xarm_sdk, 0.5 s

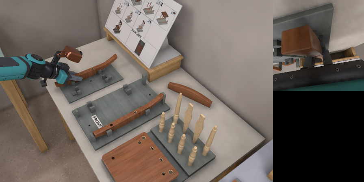R 952 -18 731, 65 -38 -65, 51 86 0, 20. Base. Camera 337 -621 1514, 61 30 -73, 44 -90 0
arm.set_servo_cartesian([951.7, -17.5, 731.0, 179.8, 49.1, 149.2])
arm.set_gripper_position(152)
base.move(0.0, 0.0, 0.0)

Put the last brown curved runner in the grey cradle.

arm.set_servo_cartesian([949.0, -23.2, 763.9, 179.8, 49.1, 149.2])
arm.set_gripper_position(6)
